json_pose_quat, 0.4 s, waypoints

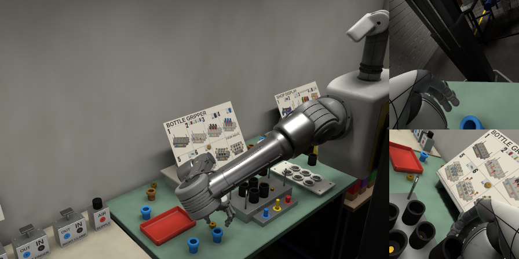R 477 -63 157, 0 0 -100, 83 56 -1, 36, tips 14 23 134, 26 75 135, 7 75 135, -11 46 60. L 384 310 91, 0 0 -100, 71 70 0, 54, tips 13 -16 134, 25 -86 136, 7 -86 136, -11 -44 71. Base. Camera -430 1126 1016, 69 -59 -42, -66 -75 -1
{"right": {"position": [0.477, -0.063, 0.157], "rotation": [0.001, -0.468, -0.884, 0.002], "gripper": 0.036, "thumb": [0.014, 0.023, 0.134], "index": [0.026, 0.075, 0.135], "middle": [0.007, 0.075, 0.135], "ring": [-0.011, 0.046, 0.060]}, "left": {"position": [0.384, 0.310, 0.091], "rotation": [0.000, 0.387, 0.922, -0.002], "gripper": 0.054, "thumb": [0.013, -0.016, 0.134], "index": [0.025, -0.086, 0.136], "middle": [0.007, -0.086, 0.136], "ring": [-0.011, -0.044, 0.071]}, "base": [0.000, 0.000, 0.000]}

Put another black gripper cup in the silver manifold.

{"right": {"position": [0.477, -0.064, 0.119], "rotation": [0.000, -0.468, -0.884, 0.000], "gripper": 0.021, "thumb": [0.015, 0.044, 0.129], "index": [0.024, 0.064, 0.133], "middle": [0.007, 0.065, 0.132], "ring": [-0.011, 0.046, 0.061]}, "left": {"middle": [0.006, -0.087, 0.136]}}
